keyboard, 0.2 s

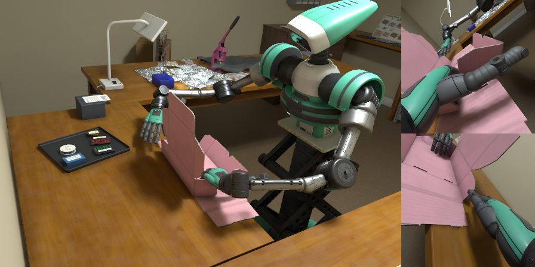R -129 704 1277, -2 96 -27, -7 -27 -96, 28, tips 56 104 74, 26 139 102, 4 153 102, -18 145 97, -39 120 89. L 108 707 960, -12 93 34, 38 36 -85, 62, tips 123 -19 41, 21 -94 126, 6 -98 125, -13 -97 122, -33 -90 109. Base. Camera 1525, 4 46 89, 100 -8 0

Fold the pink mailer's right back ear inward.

R> d16 f4 s17 q4 L> x15
